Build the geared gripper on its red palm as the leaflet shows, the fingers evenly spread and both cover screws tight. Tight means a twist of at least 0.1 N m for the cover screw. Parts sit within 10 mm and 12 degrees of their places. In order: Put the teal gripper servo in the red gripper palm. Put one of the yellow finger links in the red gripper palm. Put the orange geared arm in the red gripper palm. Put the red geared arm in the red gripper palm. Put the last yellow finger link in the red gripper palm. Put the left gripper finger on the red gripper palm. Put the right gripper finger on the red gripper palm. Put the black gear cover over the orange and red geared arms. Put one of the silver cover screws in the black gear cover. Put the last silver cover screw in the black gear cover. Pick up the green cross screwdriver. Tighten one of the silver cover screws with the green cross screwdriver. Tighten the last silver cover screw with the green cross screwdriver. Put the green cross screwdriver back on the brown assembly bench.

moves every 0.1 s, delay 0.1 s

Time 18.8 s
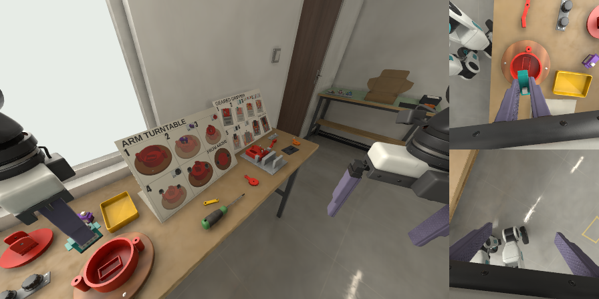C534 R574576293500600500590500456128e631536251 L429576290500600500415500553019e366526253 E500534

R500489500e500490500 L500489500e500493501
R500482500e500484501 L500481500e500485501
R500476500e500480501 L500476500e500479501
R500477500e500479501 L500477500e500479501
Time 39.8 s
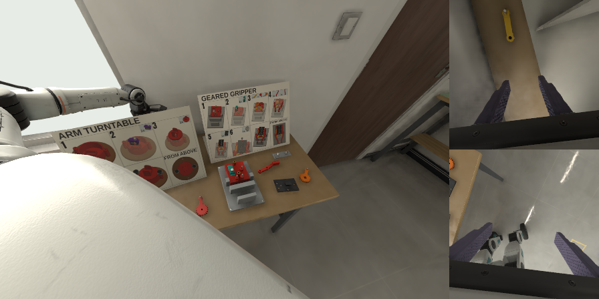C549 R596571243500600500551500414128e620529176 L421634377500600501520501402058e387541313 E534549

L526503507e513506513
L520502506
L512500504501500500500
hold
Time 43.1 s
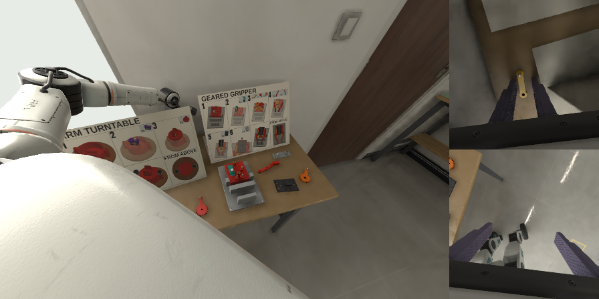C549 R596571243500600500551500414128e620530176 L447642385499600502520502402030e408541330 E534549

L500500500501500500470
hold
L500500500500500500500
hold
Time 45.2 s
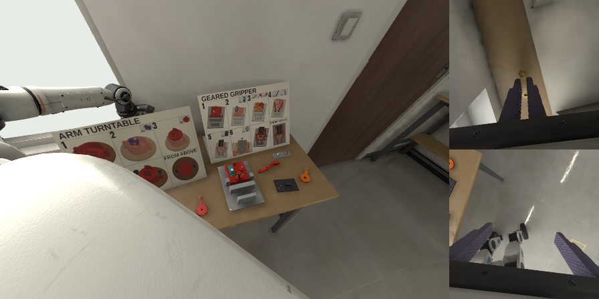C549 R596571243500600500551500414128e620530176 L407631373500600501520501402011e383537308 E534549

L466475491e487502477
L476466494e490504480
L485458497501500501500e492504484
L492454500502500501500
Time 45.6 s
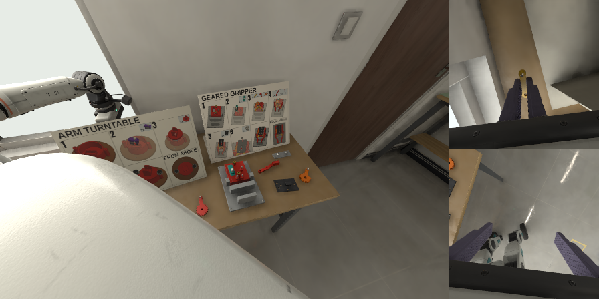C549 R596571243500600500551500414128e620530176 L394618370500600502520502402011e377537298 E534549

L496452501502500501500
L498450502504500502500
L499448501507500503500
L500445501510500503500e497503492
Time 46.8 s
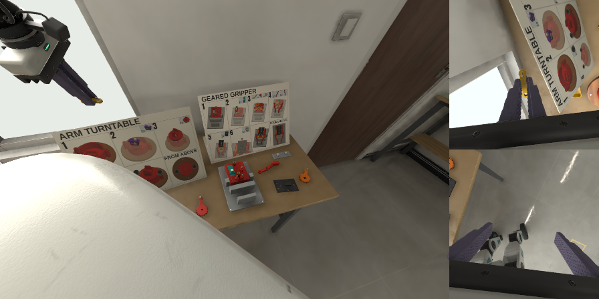C549 R597572243500600500551500414128e620530176 L402559352491594533500533406011e370535280 E534549

L542506461495521505500e500477484
L547517469492524505500e502487505
L549525476490526505500e503497524
L550529480490527504500e506502535
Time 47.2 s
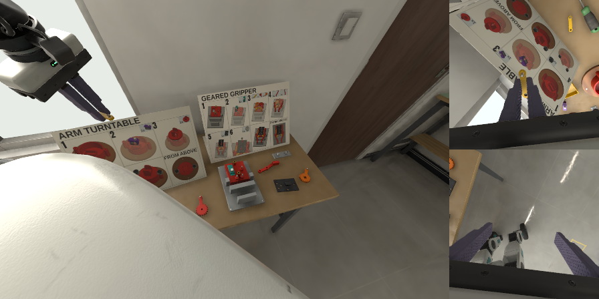C549 R596571243500600500551500414128e620530177 L420563336492596528466524409011e369525273 E534549

L550531481490528503500e510505541
L550531481491528503500
L550529482492528503500
L549529484492527502500
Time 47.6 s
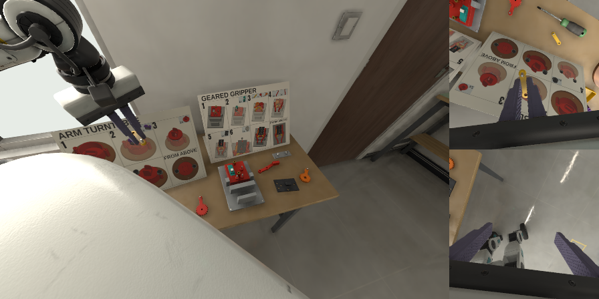C549 R596571243500600500551500414128e620530177 L439574328495598519434511426011e374527292 E534549

L549530486492526501500
L549530489494526500500
L548531493495525500500
L548531498496523500500
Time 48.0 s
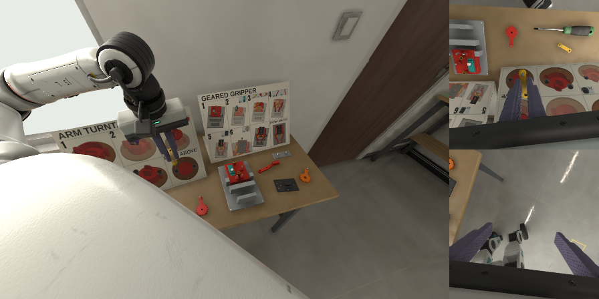C549 R596571243500600500551500414128e620530177 L463589321497600509407501463011e389537316 E534549

L548531502497522499500e544526529
L548532504497522499500
L548532506498522499500
L548532506498522498500
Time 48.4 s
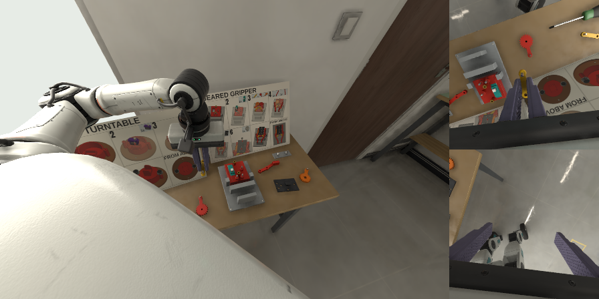C549 R596571243500600500551500414128e620530177 L485604322498600503400499497011e410550330 E534549

L547532506498521498500
L543530505499520498500
L538528505500517498500
L525524504500511498500
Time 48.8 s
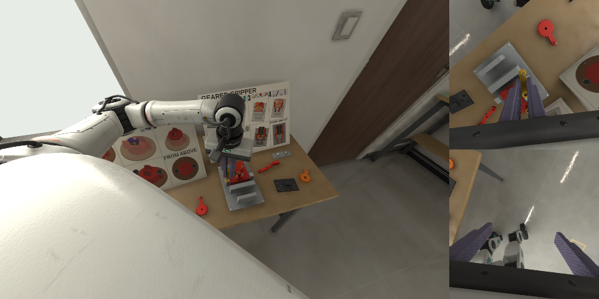C549 R596571243500600500551500414128e620530177 L505618323500600500404500529011e429560334 E534549

L511519503500505499500
L503510502
L500503501
L500500501
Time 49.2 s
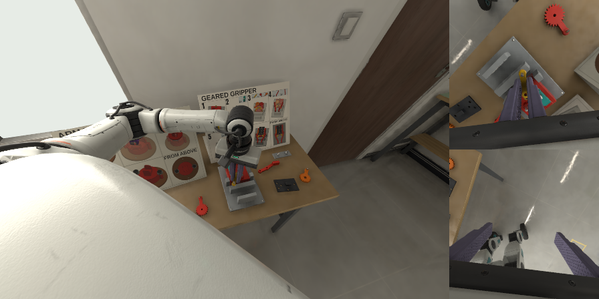C549 R596571243500600500551500414128e620530177 L510624324501600499407501536011e435564334 E534549

hold
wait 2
L500503501500501500500
L501506502
L500507501
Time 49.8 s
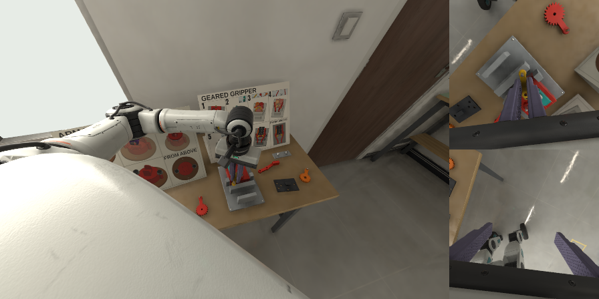C549 R596571243500600500551500414128e620530177 L510625324501600499407501536011e435564334 E534549

L500506500
hold
hold
hold
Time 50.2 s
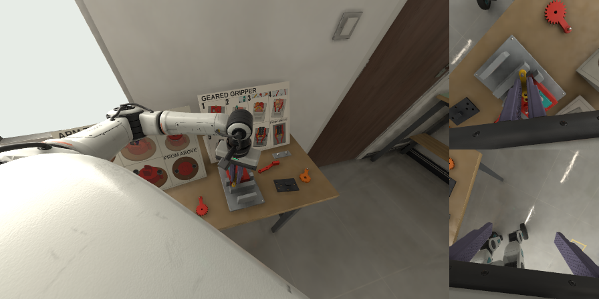C549 R596571243500600500551500414128e620530177 L510627324501600499407501536011e435565333 E534549

L500505500
L500510500
L500508500
hold
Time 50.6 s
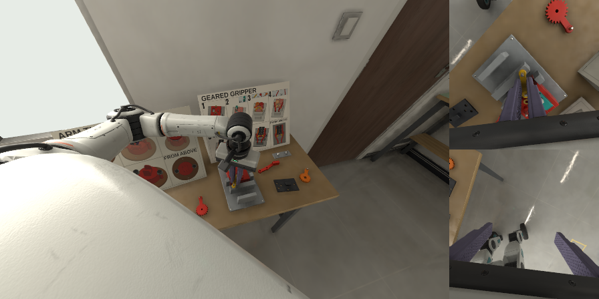C549 R596571243500600500551500414128e620530177 L510630324501600499407501536011e435566333 E534549

hold
hold
L500500500500500500514
L500500500500500500505
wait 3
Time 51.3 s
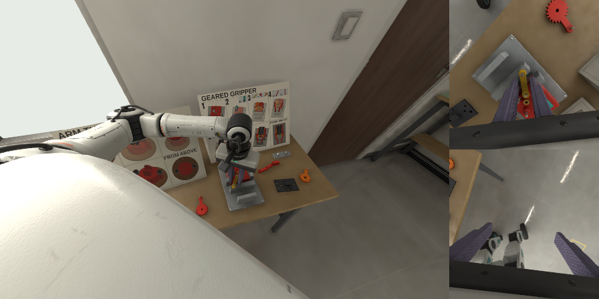C549 R596571243500600500551500414128e620530177 L510630324501600500407501536025e434566333 E534549

hold
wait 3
L500490500
L498478500
L489470500
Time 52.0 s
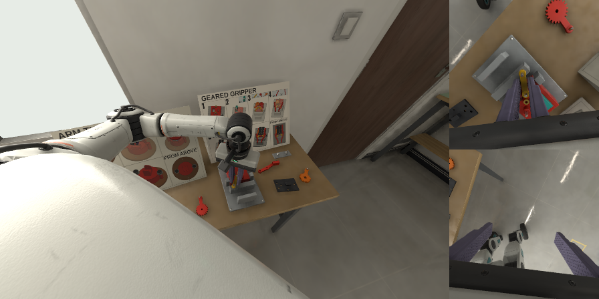C549 R596571243500600500551500414128e620530177 L510628324501600499407501536016e434565333 E534549

L478467499500500500529
L465472497
L455478496
L450481496
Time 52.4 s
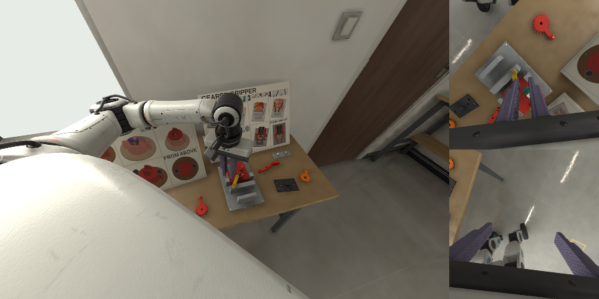C549 R596571243500600500551500414128e620530177 L500615324502600500407502536028e425559333 E534549

L450482496499500502500
L453483496
L458484497500500501500
L468488498500500501500
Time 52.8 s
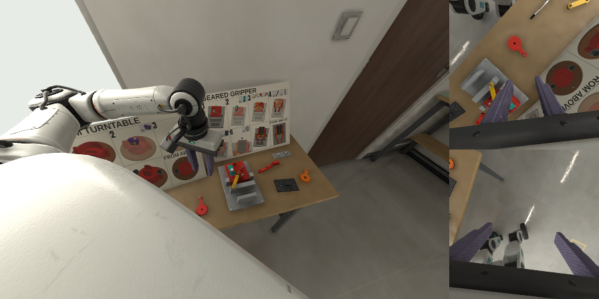C549 R596571243500600500551500414128e620530177 L479607323501600500407501536045e404549326 E534549

L479492498
L490496499
hold
hold
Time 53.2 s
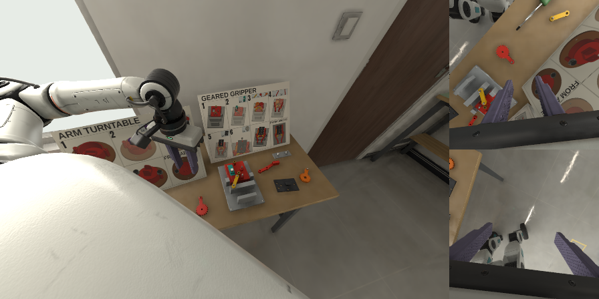C549 R596571243500600500551500414128e620530177 L469603322501600500407500536045e394543320 E534549

hold
B500500503
B501500513
B501500527
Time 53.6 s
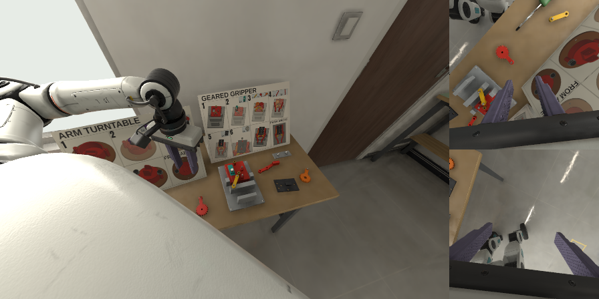C549 R596571243500600500551500414128e620530177 L469603322500600500407500536045e394543320 E534549

L499501500 B502500541
R499500501 B503500553
L499500500 B503500562
R500500501 B503500568
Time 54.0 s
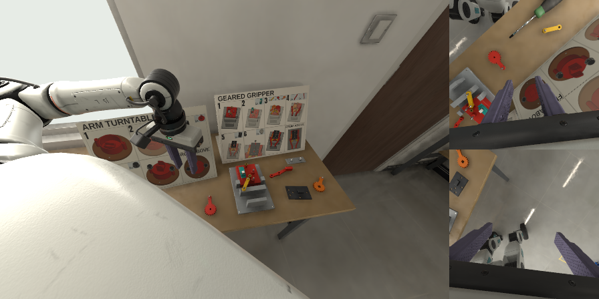C549 R596571243500600500551500414128e620530177 L468603322500600500407500536045e394543320 E534549

B504500571
B504501571
B503501568
B503500562
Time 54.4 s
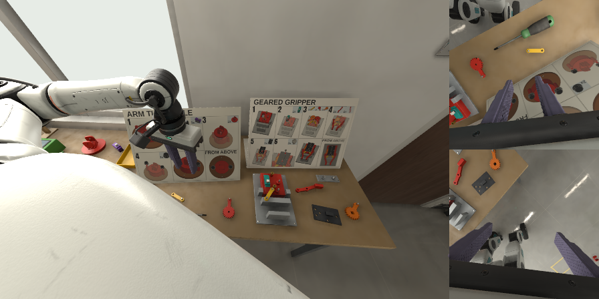C549 R596571243500600500551500414128e620530177 L468603322500600500407500536045e393543319 E534549

B503500553
B502500542
B501500530
R500500499 L500500500 B501500516
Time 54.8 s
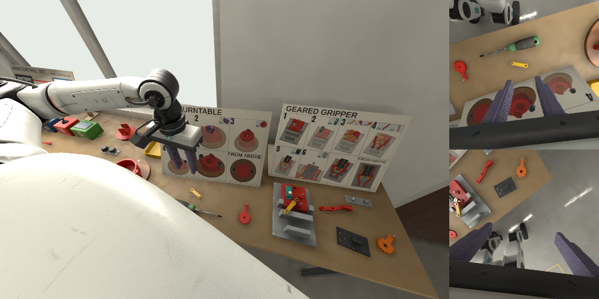C549 R596571243500600500551500414128e620530177 L468603322500600500407500536045e393543319 E534549

L501500500
hold
hold
hold
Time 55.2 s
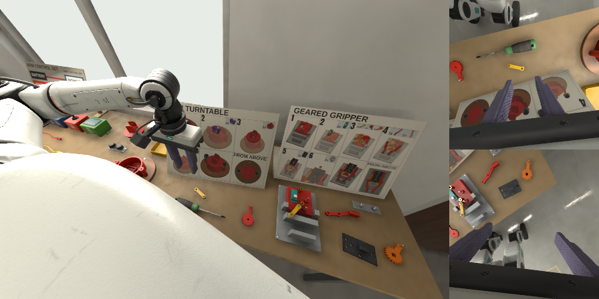C549 R596571243500600500551500414128e620530177 L469603322500600500407500536045e394543320 E534549

hold
hold
E498500
E482500
E453500
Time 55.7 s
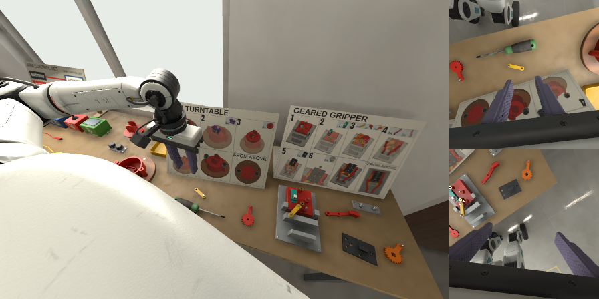C549 R596571243500600500551500414128e620530177 L468603322500600500407500536045e394543320 E533549

E419500
E393500
E381500
E386500
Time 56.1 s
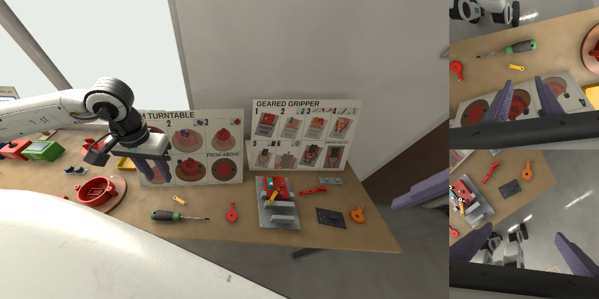C549 R589571271500600500573500432128e631530214 L444603310500600500400500508045e373543286 E517549

E408500
E442500
hold
hold
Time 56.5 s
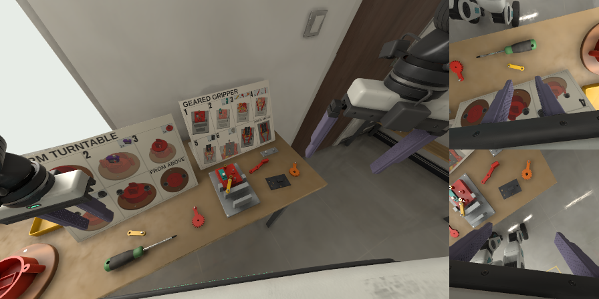C549 R565571305500600500595500469128e626530272 L417603280500600500406500465045e362543229 E492549

hold
hold
hold
hold
R501505504500507500460
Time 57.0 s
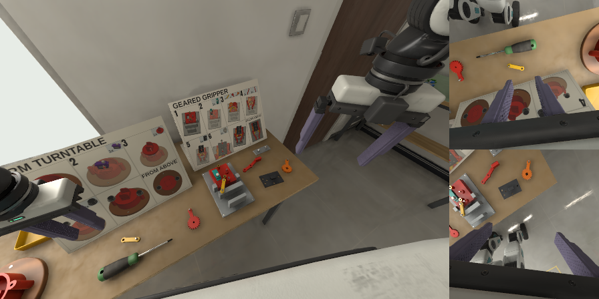C549 R562571308500600500596500473128e625530277 L415603277500600500408500462045e362543224 E490549

R502512508500515500460
R502519512500523500460
R503523516500530500500
R504526518500533500460
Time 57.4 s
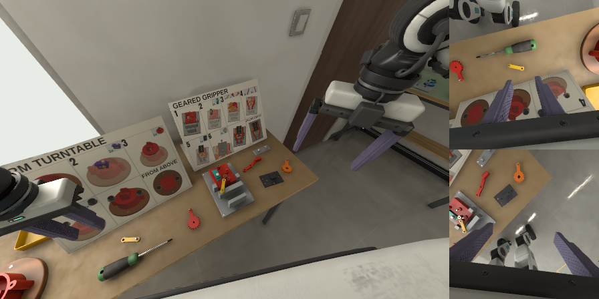C549 R563577312500600500585499447114e625532276 L415603277500600500408500462045e362543224 E490549

R504528518501534500477
R503528519501535500500
R503527519501536500500
R504527519501535500500
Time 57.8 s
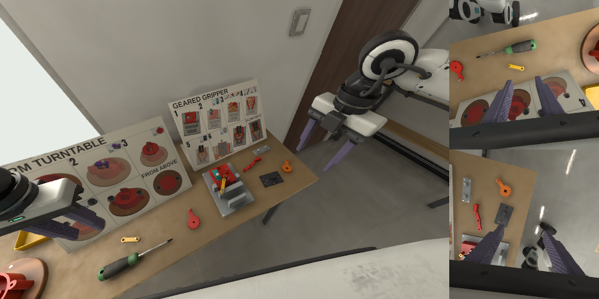C549 R565590320501600500546499411080e625535277 L415603277500600500408500462045e362543224 E490549

R504528519501535500500e499503503
R504528519500535501500e497503504
R504527519501535501500
R504528518501536500500
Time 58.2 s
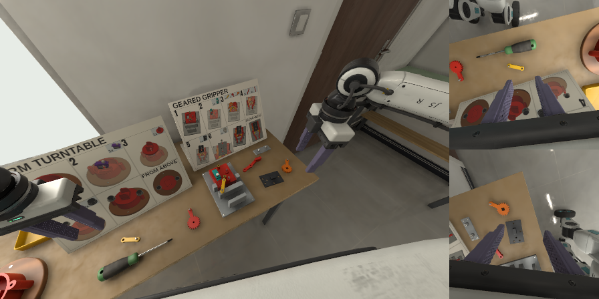C549 R567602329500600499493499400080e623537279 L415603277500600500408500462045e362543224 E490549

R504527519501536500500
R503527519500535500500
R503527518500535500500
R504526518501533500500
